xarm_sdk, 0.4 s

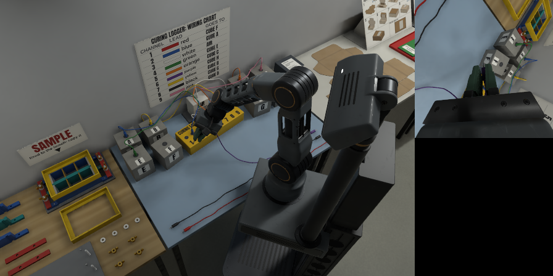R 421 -50 255, 43 40 -81, 83 17 53, 10. Base. Camera 79 667 1242, 24 -57 -78, -94 -34 -4
arm.set_servo_cartesian([420.7, -50.0, 255.3, 146.7, -15.1, 111.0])
arm.set_gripper_position(89)
base.move(0.0, 0.0, 0.0)

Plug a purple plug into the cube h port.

arm.set_servo_cartesian([399.5, -102.3, 272.7, 150.9, -0.5, 116.8])
arm.set_gripper_position(0)
base.move(0.3, 0.0, 0.0)
